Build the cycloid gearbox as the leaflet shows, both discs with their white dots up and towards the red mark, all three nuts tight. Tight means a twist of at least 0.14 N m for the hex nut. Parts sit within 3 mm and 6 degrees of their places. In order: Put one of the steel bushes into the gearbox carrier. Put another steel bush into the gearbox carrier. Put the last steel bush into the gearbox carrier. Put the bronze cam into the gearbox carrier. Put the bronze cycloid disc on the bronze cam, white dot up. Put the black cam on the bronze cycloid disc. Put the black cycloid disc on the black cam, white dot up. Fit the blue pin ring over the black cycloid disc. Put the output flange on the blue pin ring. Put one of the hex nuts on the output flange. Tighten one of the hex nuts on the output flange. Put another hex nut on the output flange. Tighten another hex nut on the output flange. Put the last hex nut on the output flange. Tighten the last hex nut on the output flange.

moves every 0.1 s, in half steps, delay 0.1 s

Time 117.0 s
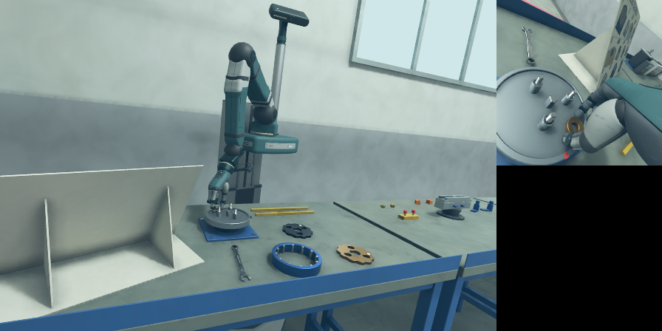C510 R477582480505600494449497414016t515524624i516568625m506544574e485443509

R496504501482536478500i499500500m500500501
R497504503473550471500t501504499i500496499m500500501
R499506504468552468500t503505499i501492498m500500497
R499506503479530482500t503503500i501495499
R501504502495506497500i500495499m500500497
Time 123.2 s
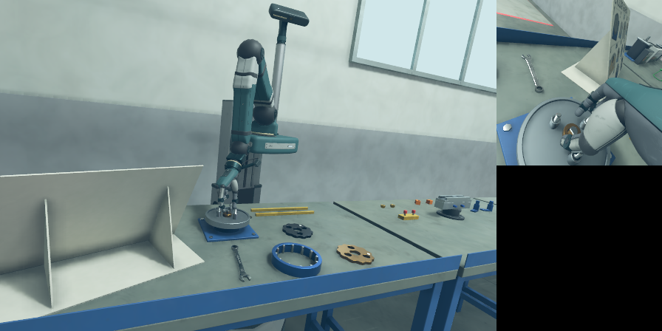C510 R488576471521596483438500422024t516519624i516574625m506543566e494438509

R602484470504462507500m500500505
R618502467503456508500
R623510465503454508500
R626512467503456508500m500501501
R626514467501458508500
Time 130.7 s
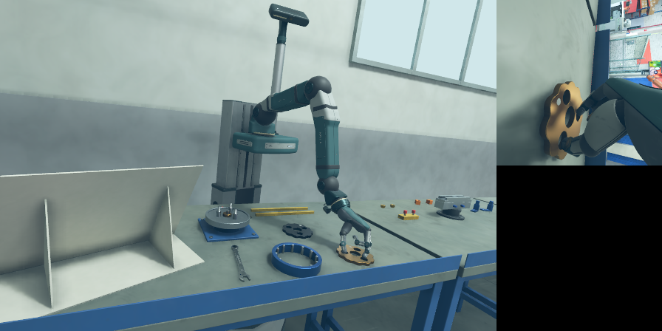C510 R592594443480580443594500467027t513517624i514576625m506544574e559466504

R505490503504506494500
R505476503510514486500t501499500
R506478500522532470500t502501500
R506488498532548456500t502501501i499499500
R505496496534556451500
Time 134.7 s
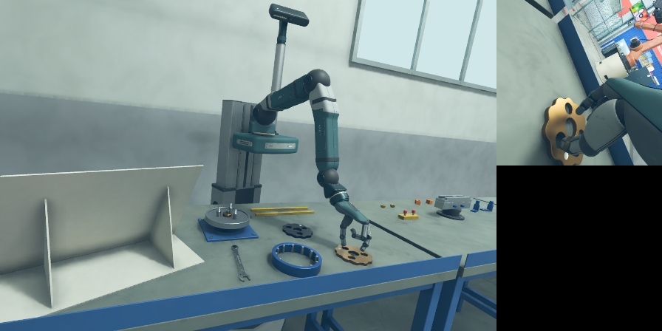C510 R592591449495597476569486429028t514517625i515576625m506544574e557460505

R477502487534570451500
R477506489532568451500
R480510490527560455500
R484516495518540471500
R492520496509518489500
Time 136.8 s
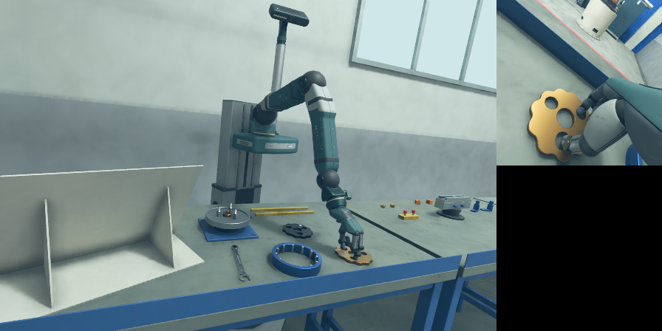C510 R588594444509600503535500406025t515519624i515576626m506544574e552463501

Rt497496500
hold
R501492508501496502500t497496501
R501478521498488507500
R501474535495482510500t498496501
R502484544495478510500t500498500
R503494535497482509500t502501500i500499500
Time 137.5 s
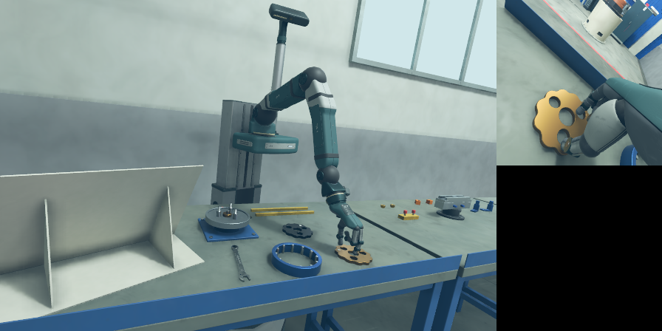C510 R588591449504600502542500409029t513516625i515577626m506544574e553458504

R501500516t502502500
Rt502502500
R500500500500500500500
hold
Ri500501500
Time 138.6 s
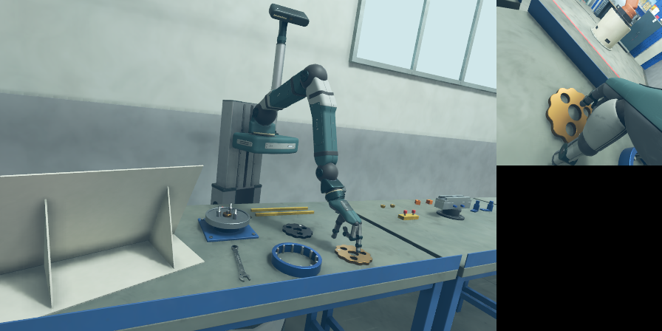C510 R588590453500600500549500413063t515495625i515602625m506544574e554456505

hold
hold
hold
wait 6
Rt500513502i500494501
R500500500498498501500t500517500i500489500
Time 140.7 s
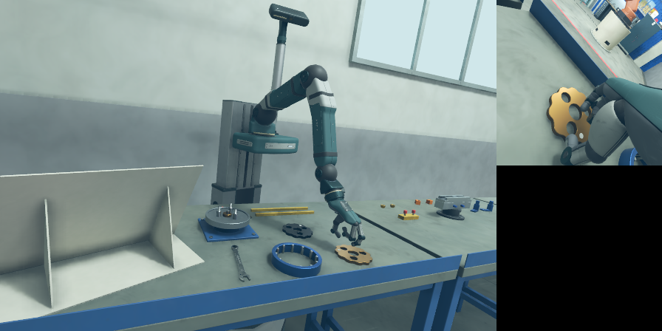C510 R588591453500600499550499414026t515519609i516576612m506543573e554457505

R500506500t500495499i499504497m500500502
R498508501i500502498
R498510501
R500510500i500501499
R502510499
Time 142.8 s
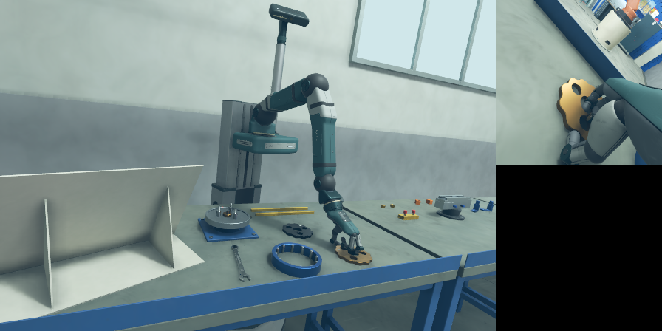C510 R588600453500600499550499414021t516521606i517572607m506544574e555465502

Rt501502500i500501500
Rt500499500i500497500
Rt500506498i501491497m500500497
Rt501512497i503485495
Rt502514496i503485494m500500497
Rt502516495i503483493m500500497
Rm500500497
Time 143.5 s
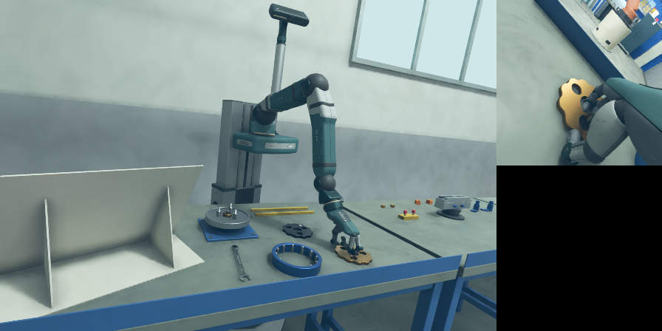C510 R588600453500600499550499414019t516523606i518570607m506544571e555465502

Rm500500497
Rm500500497
R498500501501500502500
R498494501506500504500m500500497
R497486499513500506500
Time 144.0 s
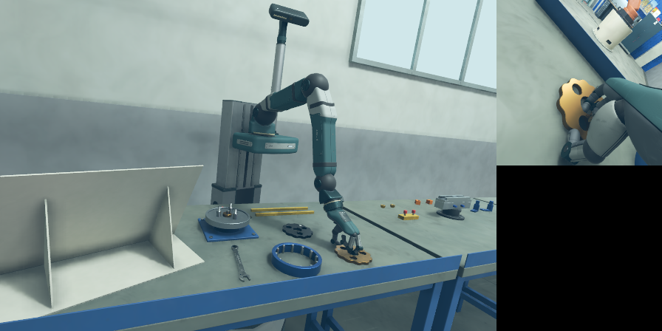C510 R588600453499600500551500414019t517523607i517570607m506544566e555464502

R501476496518500511500
R502470493526500515500i503484493m500501498
R503468491530500515500
R505464490531500517500
R506466487531500517500
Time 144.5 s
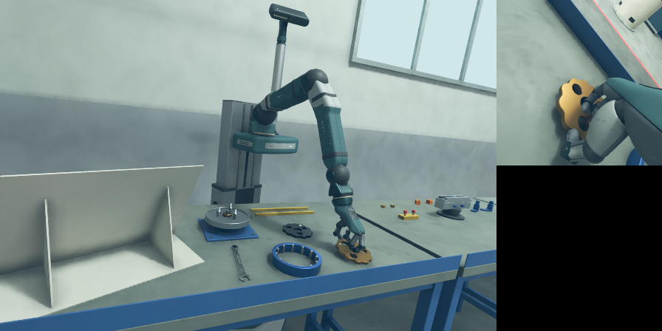C510 R588594453486597522549526417019t518523607i518570608m506545563e555460504

R508470487531500517500
R508472487528500516500
R508474487526500515500
R506476487521500512500
R499474492515502508500
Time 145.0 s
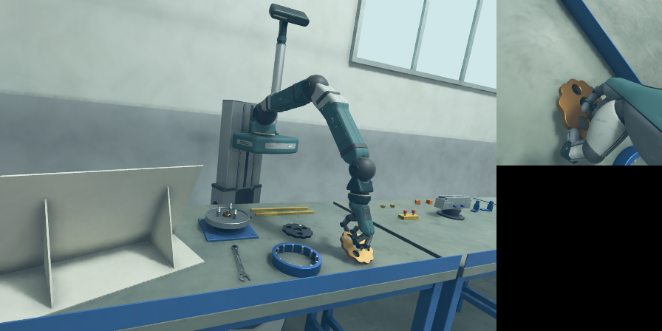C510 R589586451472584547542555428019t518524607i518570609m506545563e556466502

R487468500
R467464509500504500500
R442464517499508498500
R423466521500512500500
R413468523500514500500
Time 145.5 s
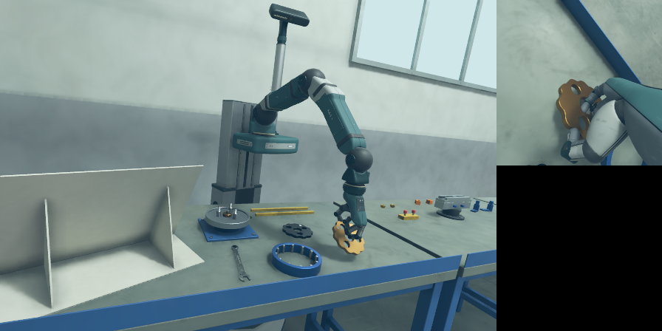C510 R580578453472580553537560429018t518524607i518571609m506545563e552461502

R410470526500514500500
R408472526498516501500
R410474526498516501500
R410474526500516500500
R408474526500518500500
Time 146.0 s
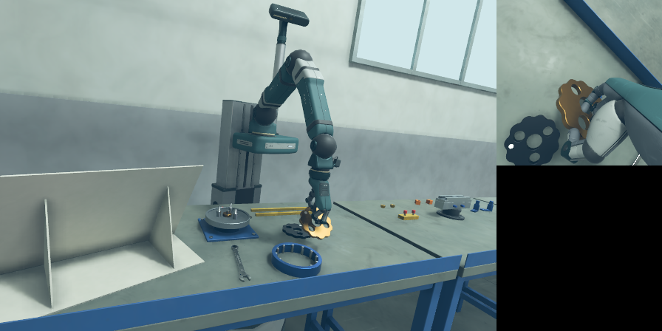C510 R555572460480580556526560424018t518524607i518571609m506545563e538445505

R408476526500520500500
R408476526500520500500
R408474526500520500500
R407474525500522500500
R407476525500524500500
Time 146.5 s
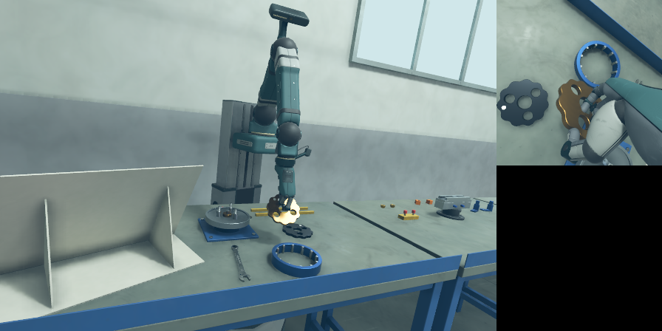C510 R530565467492580559511560421018t518524607i518571609m506545563e524435509

R408476526500524500500
R408476526500524500500t500514494i503482490
R406478527498524501500
R405482525498526501500
R410492526500526500500
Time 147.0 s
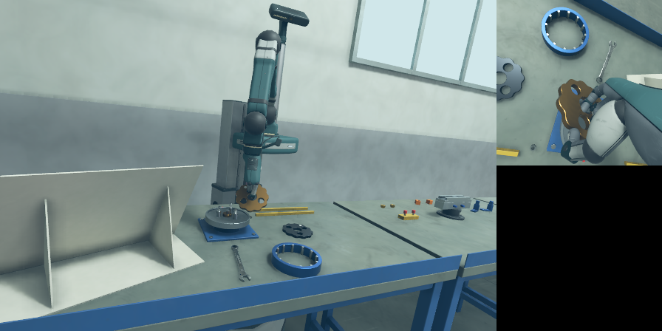C510 R505560475506580560492560420018t517524606i518571609m506545563e509428516

R417504523500522500500
R438516516500516500500
R465522508498510501500
R486518503498504501500
R496508501
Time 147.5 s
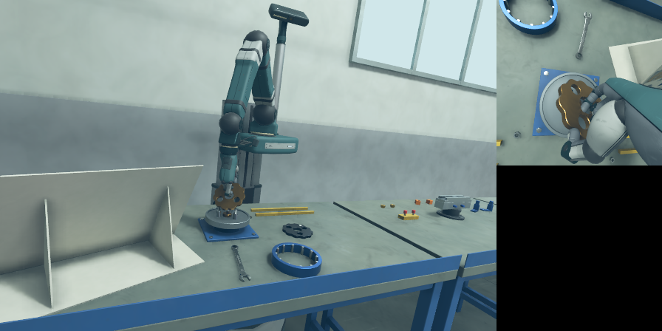C510 R489564479516580558479561423018t517524606i518571609m506545563e498429517

hold
hold
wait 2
R499496498
R499496498496500501500
R499496498
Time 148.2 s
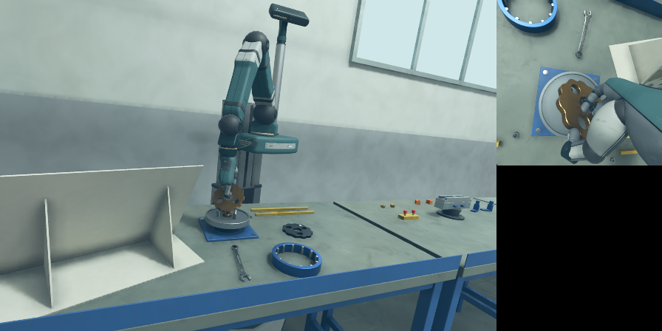C510 R489564479516580558479560423019t517524606i518571609m506545563e497430516

hold
hold
R501504502492502503500
R504512505485502505500
R504514507481502506500
R504514505479500507500
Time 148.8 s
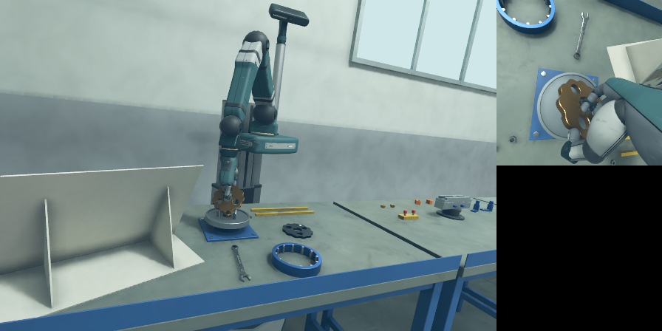C510 R489566479515582555478557421019t517524606i518571609m506545563e497429517

R501514504481500506500
R501512504485502505500t500514496
R501512504487502504500
R503510503487502504500
R503510503487502504500
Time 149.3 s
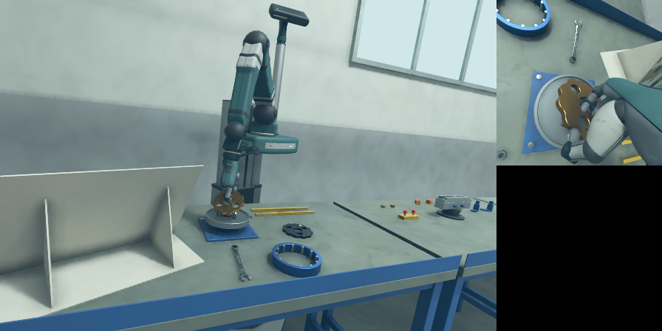C510 R489571480511591540474542413019t517524607i518570609m506545563e497429517

R501510502489502504500
R501508502489502504500
R501506502489500504500
R503506501489500504500
R503506501489502504500
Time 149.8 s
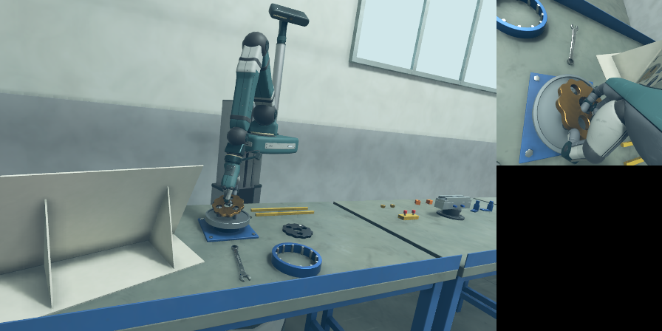C510 R490575480509595531472532409019t517524607i518570609m506545563e497431515

R501506504489502504500
R501506502489500504500
R501504502491500503500
R501504502491502503500
R501504502491502503500
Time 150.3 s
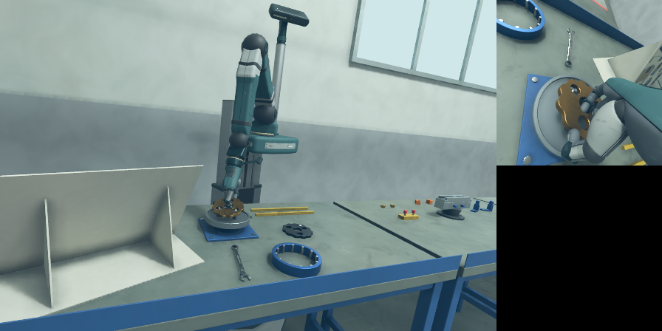C510 R490577480507597522471523407019t517524607i518570609m506545563e496433513

R501504502491500503500
R501502502491500503500
R501502504492500503500
hold
hold
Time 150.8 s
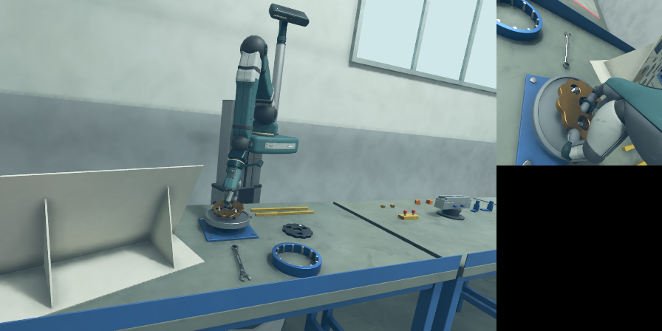C510 R490579481505599515470515406019t517523607i518570609m506545563e496435511

hold
R502500499t500508498i501490496
Rt500501500i500499500
Rt500498500i500502500
Rt500495501i500505500
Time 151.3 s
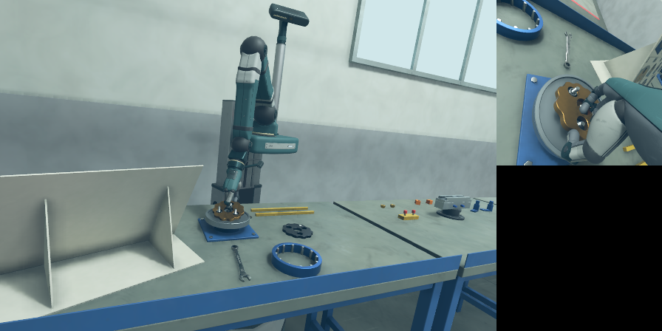C510 R490580481505599514470515406019t517523608i518570609m506545563e496436511

Rt499493500i499509500m500499503
Ri499506499m500500506
Rt499498499i499503499m500500506
Ri499500499m500500506
Rm500499505
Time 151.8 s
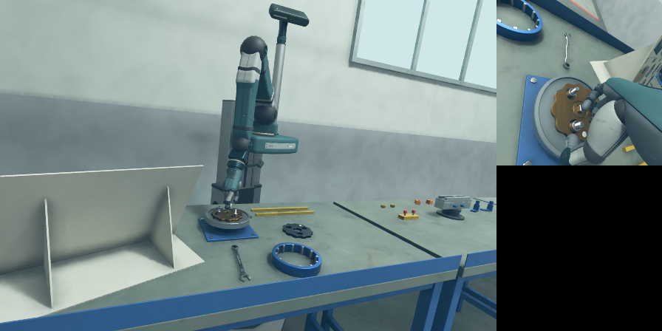C510 R490580481505599514470514406029t516517607i517578608m506544569e496436511

Rm500499504
hold
hold
Rt501499501i500501502
Rt502495508i499507510
Rt502486515i499517516
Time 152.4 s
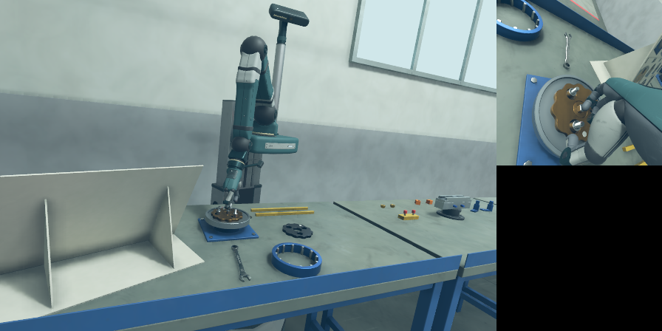C510 R490580481505599514470514406030t516516608i516579610m506543574e496436511

Rt499478514i499522513
Rt498478507
Rt499487501i500525501
Rt499495500i500527497
Rt499497500i501536492
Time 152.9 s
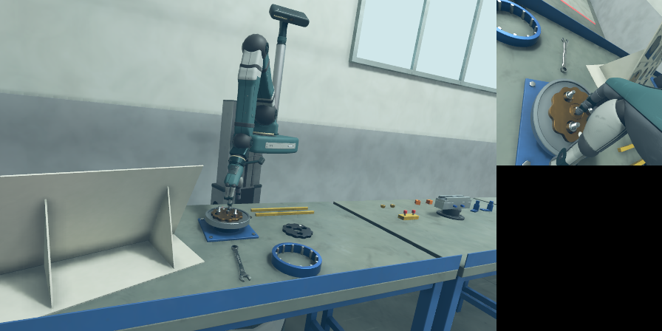C510 R491576481503599510470511405055t516490623i515577629m506543574e496433513

Ri502541489
R496526495t500507501i500524496
R495510491t500516501i500511497
R491484492509502497500t500515501i500495499
R468444504504510499500t500512500i500492499
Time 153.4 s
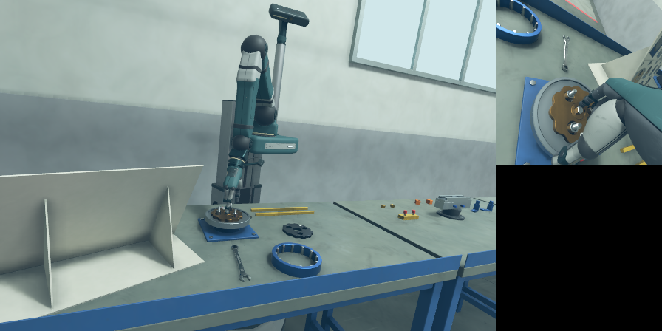C510 R490577480504599513470514406053t515500624i515594626m506543574e496434512

R439434512498518501500t500512500i500491499
R410458507496524501500t500512500i500489500
R388490506497528503500t500510500i500488500
R380508508497530503500t500501500i500497500
R380516513497528503500t500499500i500497500
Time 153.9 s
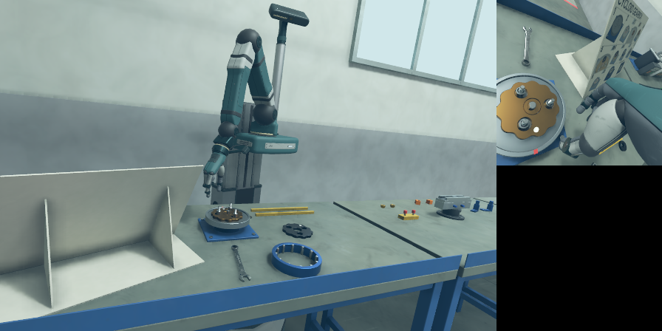C510 R469567481506599510451511413029t515516624i515578625m506543574e490426524

R380520513496526506500t500502500i500497500
R380524513496524506500t500499500i500499500
R380524513496524506500t500504499i500495499
R380524513496522506500t500502500i500499500
R380524513496520506500t500504500i500497500
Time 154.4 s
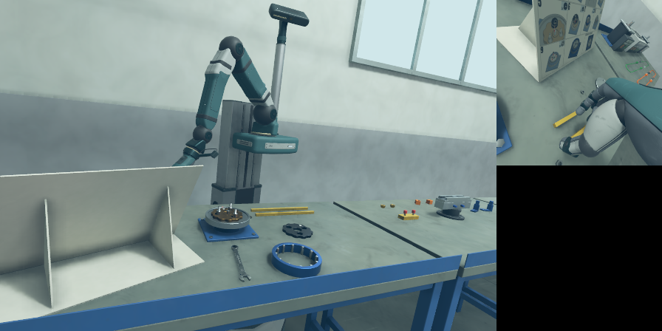C510 R438573483505600504432506427026t515517624i515574625m506543574e473434525

R382524512496518506500t500501500i500501500
R386524511496518506500i500501500
R392522513496516506500t500499500
R417516511497510505500
R443512506497506505500
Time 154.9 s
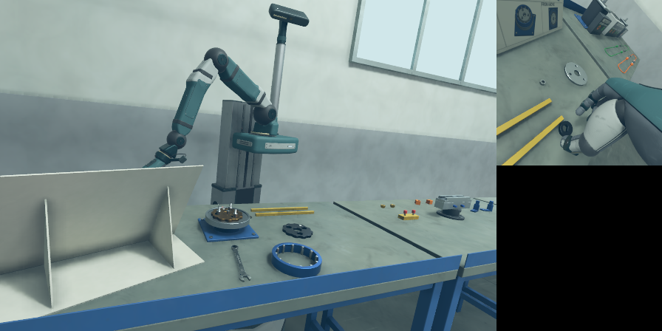C510 R408579485501600501421502439025t515519624i515575625m506543574e459445528

R470506504499504503500
hold
R499500503
hold
hold
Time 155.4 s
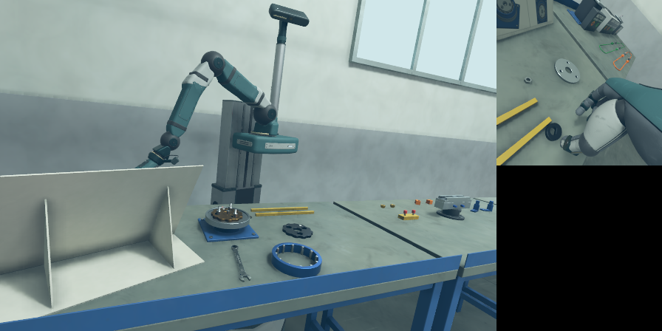C510 R402580486500600500419500441025t515518624i515575625m506543574e455449529

hold
R503510497505486509500
R506522494513468519500
R509534491520454527500
R512542492523448532500
R510542492523452530500
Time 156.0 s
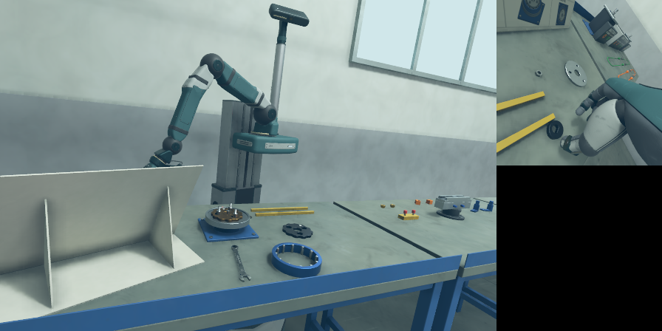C510 R403584485487599508434497425025t515518624i515575625m506543574e455452527

R509542495519462525500
R505536496509480516500
R504528499502494506500
R502516499
hold
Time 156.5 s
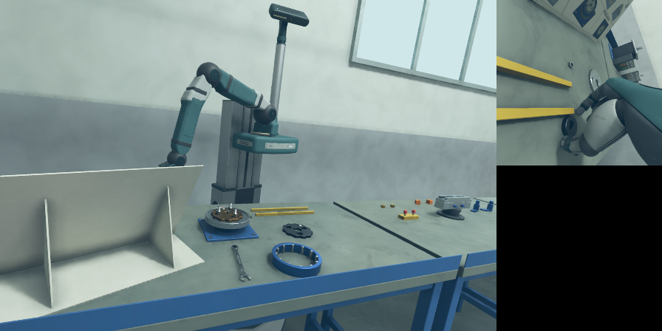C510 R404594484465593514458498409025t515518624i515575625m506543574e453461522

hold
R500502500t500505500i500496500
hold
Ri500495500
Rt501504500i500496500
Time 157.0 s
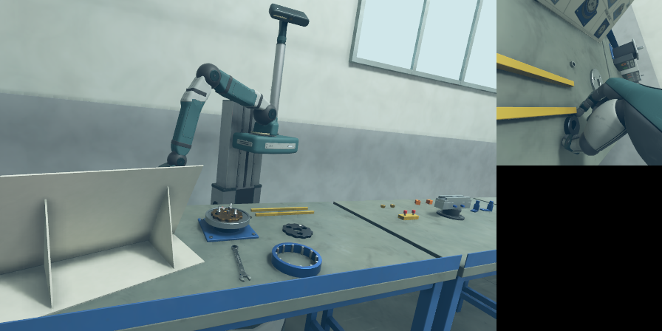C510 R404595484465593514458498409021t514521624i515572625m506543574e453462522

Rt501503500
Rt502507499i501494499m500500498
Rt502511498i501490498m500500497
Rt502511498m500500497
R500502500499502498500m500500497
R497500499493516485500t501509498m500500497
R496500499485534473500t501507499i500493499m500500497
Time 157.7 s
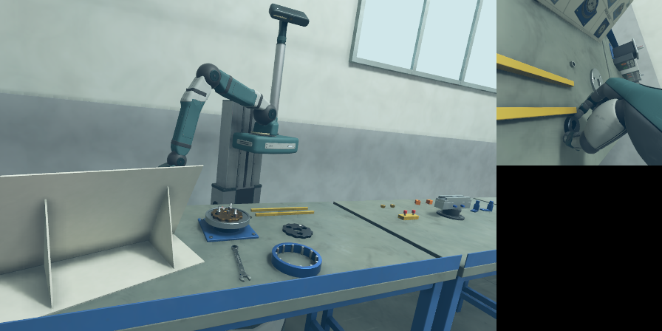C510 R404595484466593514457498410014t514526624i516567625m506543570e453462522

R492500501477548468500t501504499i500495499m500500497
R492500503470558468500t502502500i500497499m500500497
R493500504465562470500m500501499
R494502506463564472500i501498500m500501501
R496504508463558478500i501497500
